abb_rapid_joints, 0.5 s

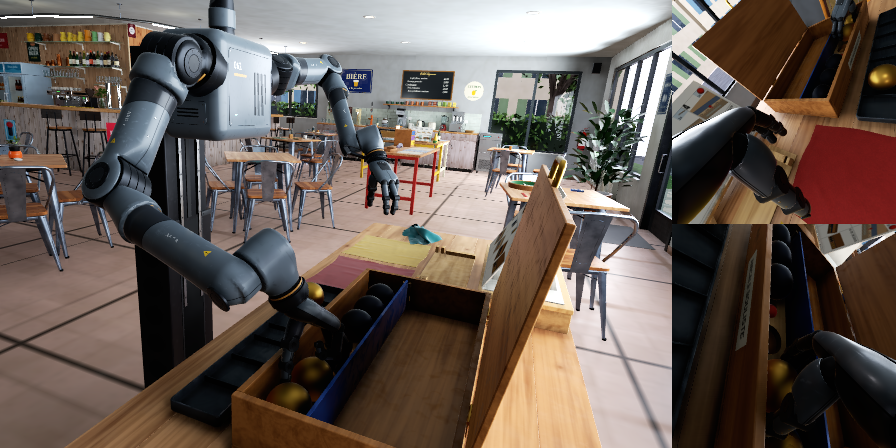R joints -7 34 10 77 -118 60 97, 462 -414 68, 7 -24 -97, 64 76 -14, 81, tips 16 -2 124, 28 95 125, 6 95 125, -13 40 66. L joints 63 95 -106 132 36 -15 38, 441 230 223, 0 0 -100, -71 71 0, 89, tips 17 6 124, 28 -100 125, 6 -100 125, -13 -40 66. Torso joints 813. Base. Camera 658 -1013 495, -26 93 -26, 96 29 6
T_ROB_R: MoveAbsJ [-6.9,33.8,10.5,77.3,-118.2,60.1,97.4], vmax, fine, tool0;
T_ROB_R: g_MoveTo 81.0;
T_ROB_R: Set_thumb [15.8,-2.4,123.6];
T_ROB_R: Set_index [28.0,95.1,124.6];
T_ROB_R: Set_middle [5.6,95.1,124.6];
T_ROB_R: Set_ring [-13.1,39.9,66.3];
T_ROB_L: MoveAbsJ [63.4,95.4,-105.7,132.0,36.5,-14.8,37.9], vmax, fine, tool0;
T_ROB_L: g_MoveTo 89.4;
T_ROB_L: Set_thumb [16.6,6.2,123.8];
T_ROB_L: Set_index [28.4,-99.5,124.6];
T_ROB_L: Set_middle [5.6,-99.9,124.6];
T_ROB_L: Set_ring [-13.1,-40.3,66.5];
Set_torso [813.0];
Set_base [0.0,0.0,0.0];

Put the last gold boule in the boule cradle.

T_ROB_R: MoveAbsJ [-10.2,37.2,13.2,91.2,-118.4,67.3,108.5], vmax, fine, tool0;
T_ROB_R: g_MoveTo 80.3;
T_ROB_R: Set_thumb [16.3,-1.2,123.5];
T_ROB_R: Set_index [28.4,95.6,124.5];
T_ROB_R: Set_middle [5.6,95.4,125.1];
T_ROB_R: Set_ring [-13.2,40.7,65.6];
T_ROB_L: MoveAbsJ [63.5,95.5,-105.7,132.0,36.6,-14.8,37.8], vmax, fine, tool0;
T_ROB_L: g_MoveTo 88.9;
T_ROB_L: Set_thumb [16.7,5.6,123.7];
T_ROB_L: Set_index [28.1,-98.7,124.6];
T_ROB_L: Set_middle [5.6,-100.1,124.6];
T_ROB_L: Set_ring [-13.3,-39.9,66.1];
